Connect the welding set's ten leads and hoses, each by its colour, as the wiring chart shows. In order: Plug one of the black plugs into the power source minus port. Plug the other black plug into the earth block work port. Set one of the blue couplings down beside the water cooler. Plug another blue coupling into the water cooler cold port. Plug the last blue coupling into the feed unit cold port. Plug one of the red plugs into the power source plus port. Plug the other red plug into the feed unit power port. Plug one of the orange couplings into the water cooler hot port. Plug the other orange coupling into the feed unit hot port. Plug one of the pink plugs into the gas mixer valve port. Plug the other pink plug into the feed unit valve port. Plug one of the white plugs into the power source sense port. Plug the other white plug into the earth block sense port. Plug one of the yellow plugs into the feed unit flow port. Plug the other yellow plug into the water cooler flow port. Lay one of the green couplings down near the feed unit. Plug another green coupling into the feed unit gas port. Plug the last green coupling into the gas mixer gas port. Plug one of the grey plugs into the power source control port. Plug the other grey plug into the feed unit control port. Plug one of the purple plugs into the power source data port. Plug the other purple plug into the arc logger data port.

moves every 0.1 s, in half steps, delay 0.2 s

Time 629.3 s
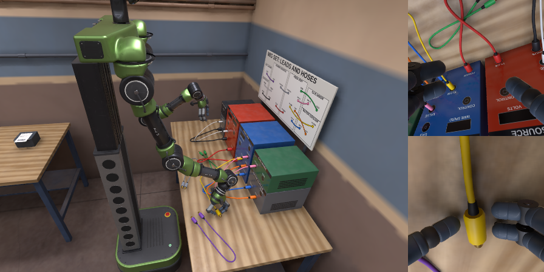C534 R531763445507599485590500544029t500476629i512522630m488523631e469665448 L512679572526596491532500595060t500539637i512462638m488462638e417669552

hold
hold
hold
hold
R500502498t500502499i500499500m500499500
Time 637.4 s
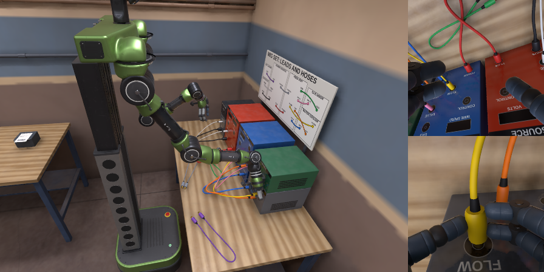C534 R582735454512599503478500597015t500484628i512516630m488516631e489655453 L512679572526596491532500595060t500539637i512462638m488462638e417669552

R504496502t500507496
R504498502t500508496m500495498
R506498502t500509495i500492496m500494498
R506498502i500491496m500493497
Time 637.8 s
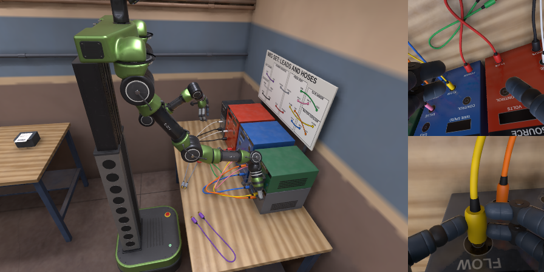C534 R582735454512599503478500597014t500485628i512516630m488516631e490654454 L512679572526596491532500595060t500539637i512462638m488462638e417669552

R506496502
R506496502
R508496504
hold
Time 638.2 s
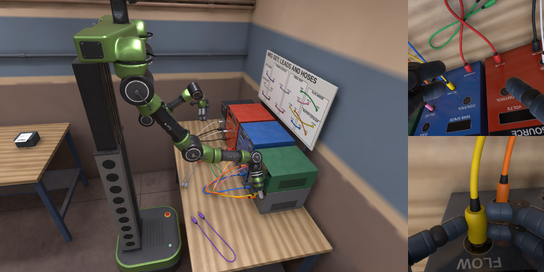C534 R583735454512599503478500597014t500485628i512516630m488516631e491654454 L512679572526596491532500595060t500539637i512462638m488462638e417669552

R508496504
R508496504
R498498500
hold
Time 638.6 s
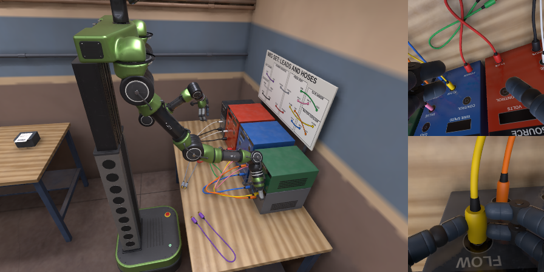C534 R583735454512599503478500597014t500485628i512516630m488516631e492653454 L512679572526596491532500595060t500539637i512462638m488462638e417669552

hold
hold
hold
hold
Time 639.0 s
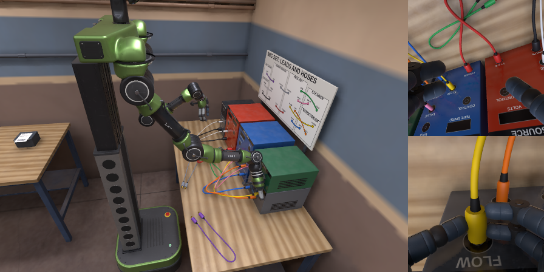C534 R583735454512599503478500597014t500485628i512516630m488516631e491654454 L512679572526596491532500595060t500539637i512462638m488462638e417669552

Rt500509495i500491495
R500496502t500514491i500487493m500489495
Rt500515490i500486492m500488494
R502494502500498498500
R504494504t500515490
R506494504
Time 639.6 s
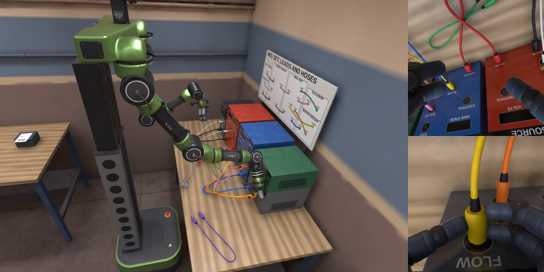C534 R583735454512599503478500597013t500485627i512516630m488515630e491654454 L512679572526596491532500595060t500539637i512462638m488462638e417669552

R506494504500500498500
R508494504
hold
R510494504
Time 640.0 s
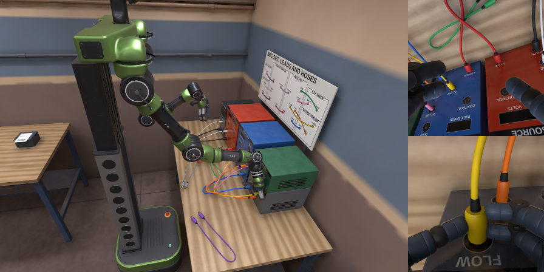C534 R583735454513599503477500597013t500485627i512516630m488515630e491654454 L512679572526596491532500595060t500539637i512462638m488462638e417669552

R512494503
hold
R512494503
R514494503
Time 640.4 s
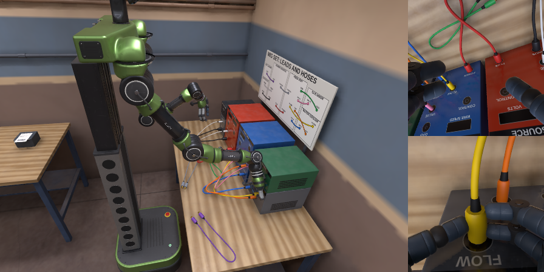C534 R584735454513599503477500597013t500486627i512516630m488515630e492653454 L512679572526596491532500595060t500539637i512462638m488462638e417669552

R514494505
R516492505
R516492505
R514494505
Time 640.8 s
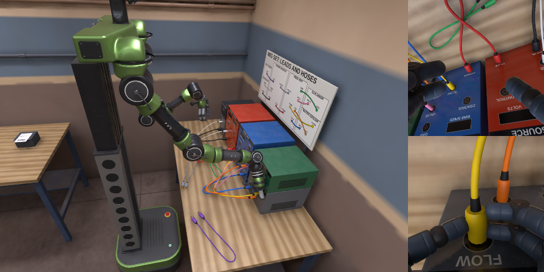C534 R584735454513599503477500597013t500486627i512516630m488515630e492653454 L512679572526596491532500595060t500539637i512462638m488462638e417669552

R512494505
R512494505
hold
hold
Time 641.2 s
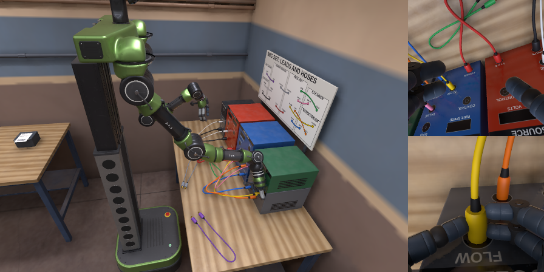C534 R585735455513599503477500597013t500486627i512516630m488515631e493652454 L512679572526596491532500595060t500539637i512462638m488462638e417669552

Rt500514492m500488493
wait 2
R510494504
R508494504
R506492504
R504492504
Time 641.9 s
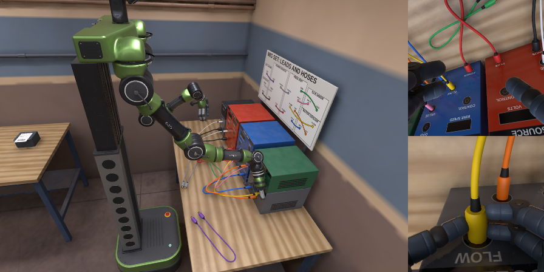C534 R585735455513599503477500597013t500486627i512516630m488515630e493652454 L512679572526596491532500595060t500539637i512462638m488462638e418669552

R502494502
R500494502
R498494502
R498494502
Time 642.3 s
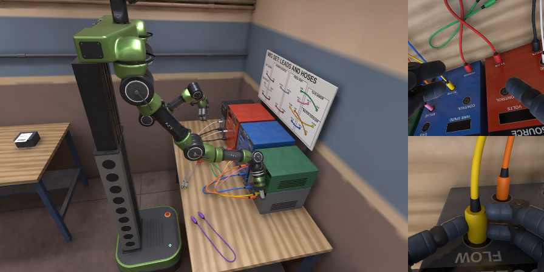C534 R585735455513599503477500597013t500486627i512516630m488515630e492653454 L512679572526596491532500595060t500539637i512462638m488462638e417669552

R496494500
hold
R496494500
hold
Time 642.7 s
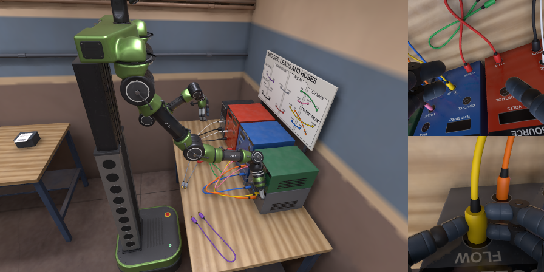C534 R585735455513599503477500597013t500485627i512516630m488515630e492653454 L512679572526596491532500595060t500539637i512462638m488462638e417669552

hold
hold
hold
R494496500
R492496500
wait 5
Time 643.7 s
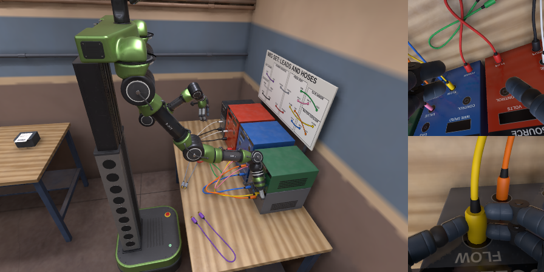C534 R585734455513599503477500597013t500485627i512516630m488515630e491654454 L512679572526596491532500595060t500539637i512462638m488462638e417669552

R496496500
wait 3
Rt500509496i500491496m500492496
Rt500502499i500498499m500498499
Rt500499500i500501500m500501500
Rt500498500i500502500m500502500
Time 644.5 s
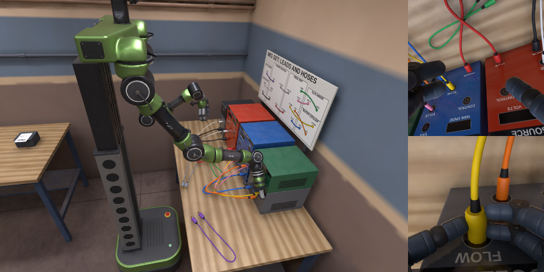C534 R585734455513599503477500597013t500485628i512516630m488515631e492653454 L512679572526596491532500595060t500539637i512462638m488462638e417669552

Rt500497499i500503499m500503499
Rt500497499i500503499m500504499
Rt500497499
Rt500498500i500502500m500503500
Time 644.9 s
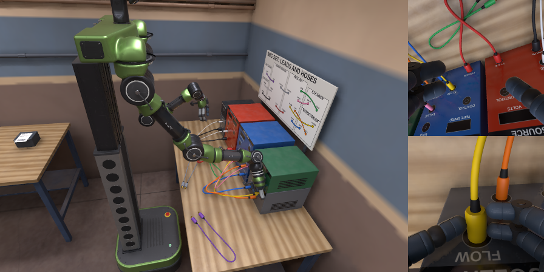C534 R584734455513599503477500597019t500482628i512518630m488518631e491654454 L512679572526596491532500595060t500539637i512462638m488462638e417669552

Rt500498501
Rt500498502i500501501
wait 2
R494490498t500499500i500501500m500501500 L496498504
R488478499500500498500t500498500i500502500m500502500 L496500510500498500500
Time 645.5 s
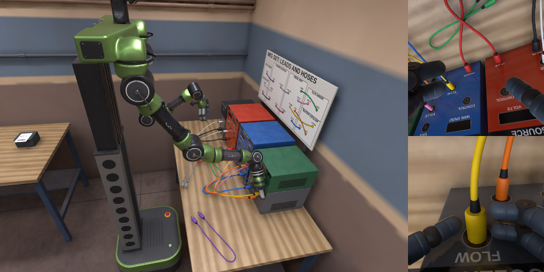C534 R584734455514599503477500597026t500478629i512521630m488521630e491654454 L512679572526596491532500595060t500539637i512462638m488462638e417669552

R474456497500498496500 L495500522
R460438498502494494500t500498500 L494500532500496498500
R440424497502488492500 L492500544500494498500
R424420496502482492500 L491500553500492498500
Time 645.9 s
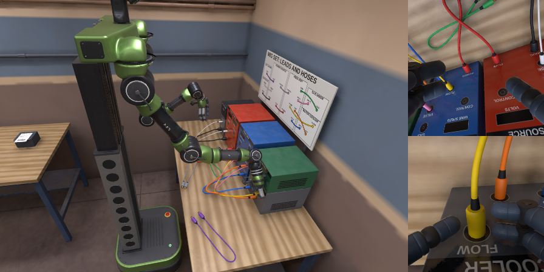C534 R582729454515599504476500597030t500476629i512523631m488523630e485657453 L512679575526596491531500595060t500539637i512462638m488462638e417669552

R410420500504476490500 L491500557500492498500
R404424507504472492500t500499500i500501500m500501500 L491500559500492498500
R403430523504466492500 L491500559500492498500
R404438541502462494500 L491500559500492498500
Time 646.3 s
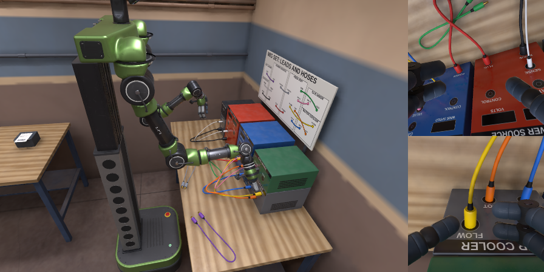C534 R569716455520598507465500594031t500475629i512523631m488523630e467665449 L510680583528596492527500596060t500539637i512462638m488462638e418669552

R409452560502458496500 L489500559500492498500
R418466578502458498500 L489500559500490498500
R426476590502456500500 L489500559502490498500
R433484597502456500500 L491500559502492498500
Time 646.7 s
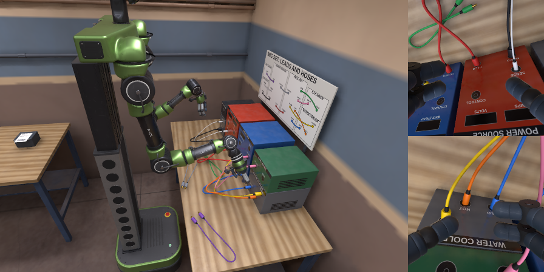C534 R555708463521597513446501584032t500475629i512524631m488524631e452668447 L509680593529595493522501597060t500539637i512462638m488462638e419669552

R435486601502456500500 L491500559500492498500
R435488603500456500500t500499500i500501500m500501500 L491500559500492498500
R437488603500456500500 L491500559500492498500
R439490605500454500500 L491500559500492498500
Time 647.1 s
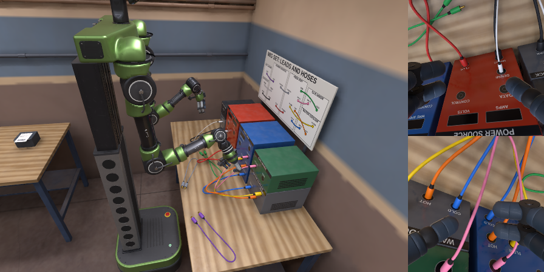C534 R544706479517597517427501569032t500475629i512524631m488524631e445669446 L508680602530595494518501598060t500539637i512462638m488462638e421669553

R441492607500454502500 L491500559502492498500
R445498611500454502500 L491500559502492498500
R449502611500456502500 L491498559502490498500
R453508612498456502500 L491500561500490498500
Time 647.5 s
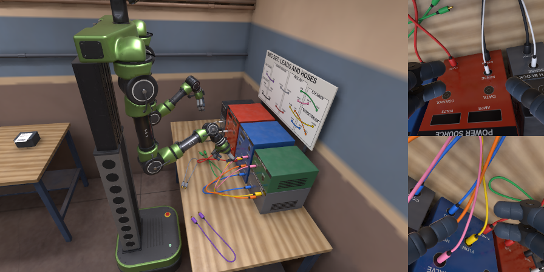C534 R535704496512597520412501548034t500474629i512525631m488525631e443669446 L507680612532595495514500599060t500539637i512462638m488462638e424669555

R457512614498456502500 L489500559500492498500
R462516616496458502500i500501500m500501500 L491500559500492498500
R464518616496458502500 L489500559500492498500
R466518616496458502500 L489500557502492498500
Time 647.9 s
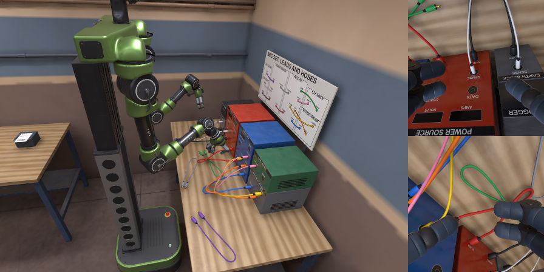C534 R528706515506598520403501526034t500474629i512525631m488525631e446669449 L506681622533594497509501600060t500539637i512462638m488462638e426669558

R468518616496456502500 L489500557502492498500
R470518616496456500500t500499500 L491500557502492498500
R471518608496460500500 L491500553500492498500
R473516595496466500500 L492498546500492498500
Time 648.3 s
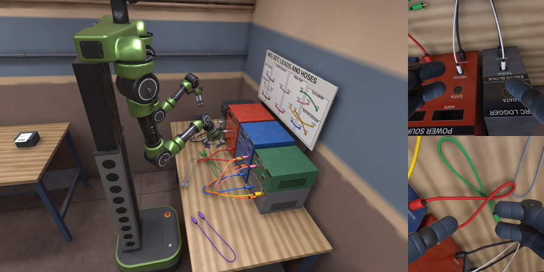C534 R523710534501598518400500502035t500474629i512526631m488526631e451668457 L504681631534594498505500600060t500539637i512462638m488462638e429668562

R478510573498474500500 L494498534
R482506549498480500500 L495498524
R489502527 L497496512502498500500
hold
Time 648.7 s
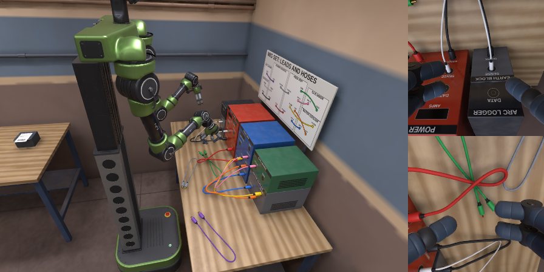C534 R519712547498599515401500486036t500473629i512526631m488526631e454666465 L503681638535594499501501600060t500539637i512462638m488462638e431667565

hold
hold
hold
hold
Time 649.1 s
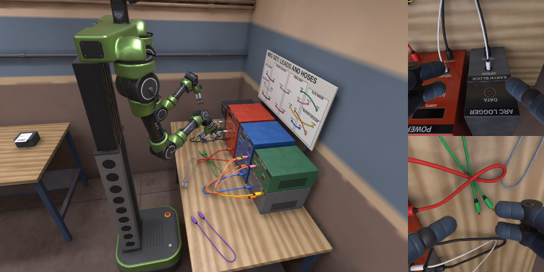C534 R518712549497599515401500483036t500473629i512526631m488526631e455665466 L503681639534594500501500600060t500539637i512462638m488462638e431667565

hold
L498498496
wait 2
B500503500
B500513500
B500527501
B499539501
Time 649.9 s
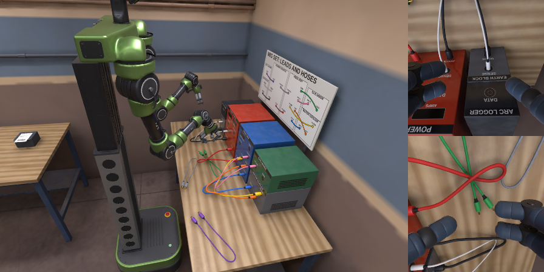C534 R518712549497599515401500483036t500473629i512526631m488526631e454665468 L503681639534594500501500600060t500539637i512462638m488462638e430667567

B499546501
B499547502
R496500502 B499543502
B499533501
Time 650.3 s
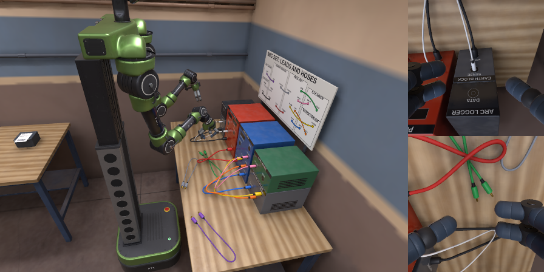C534 R514712567497599515401500483036t500473629i512526631m488526631e451665487 L499681657534594500500500600060t500539637i512462638m488462638e426667586

B500520500
hold
hold
hold
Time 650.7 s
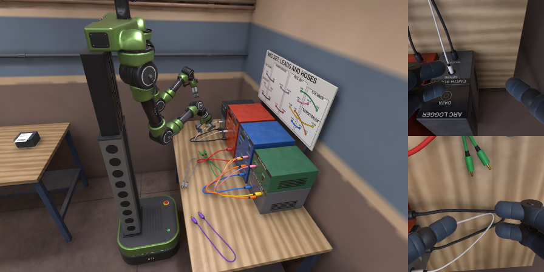C534 R511712581497599514401500483036t500473629i512526631m488526631e448666496 L495681671535594500500500600060t500539637i512462638m488462638e424668595

hold
hold
hold
hold
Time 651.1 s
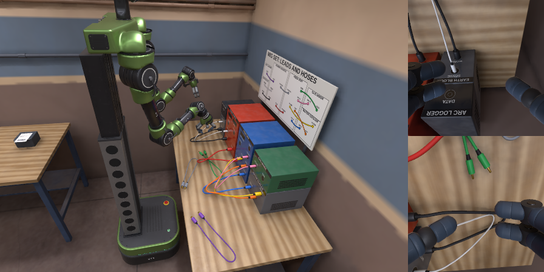C534 R512712578497599515401500483036t500473629i512526631m488526631e448665496 L496681668534594500500500600060t500539637i512462638m488462638e424667595

hold
hold
hold
hold
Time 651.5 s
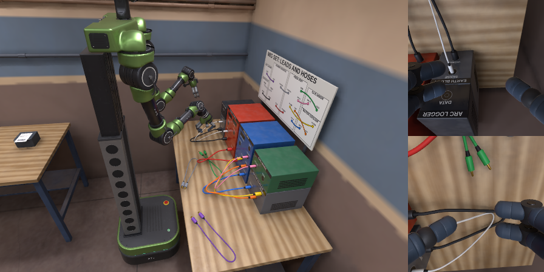C534 R511712580497599515401500483036t500473629i512526631m488526631e448665496 L496681670535594500500500600060t500539637i512462638m488462638e424667595

hold
R498506500
R500518498
R502538496500498500500
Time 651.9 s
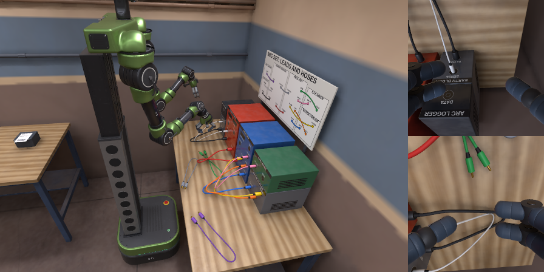C534 R511712579497599515401500483036t500473629i512526631m488526631e448665496 L496681669534594500500500600060t500539637i512462638m488462638e424667595

R504556494500496500500i500499500
R504576494500494500500t500501500m500499500
R506590496500494500500t500501500
R506598496500494498500t500503499i500498499m500498499
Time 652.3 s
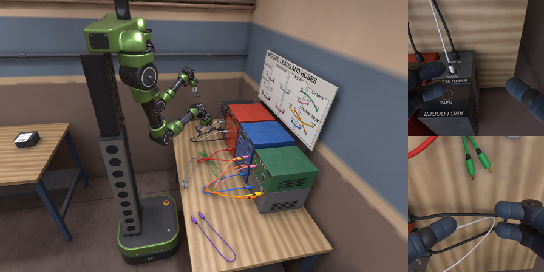C534 R512719579497599515402500482036t500473629i512525631m488526631e449665496 L496681669534594500500500600060t500539637i512462638m488462638e424667595

R506600496500494498500t500501500i500499500m500499500
R506602494500494498500
R506602494500494500500
R506594494500494500500
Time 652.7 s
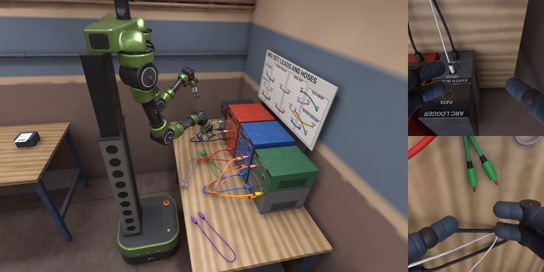C534 R513735579497599514402500478032t500475629i512524630m488524630e450665497 L496681669534594500500500600060t500539637i512462638m488462638e424667595

R504584496
R502564496500496498500
R500544498
hold
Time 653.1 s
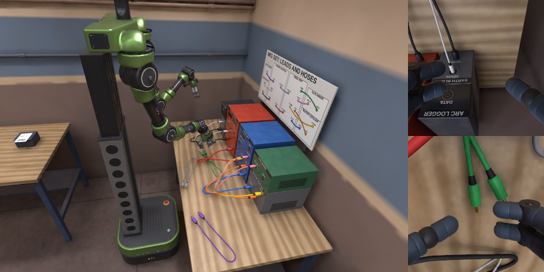C534 R514750579496599513403499475033t500474629i512524631m488524631e453663501 L496681669534594500500500600060t500539637i512462638m488462638e424667595

R500510498
hold
hold
hold
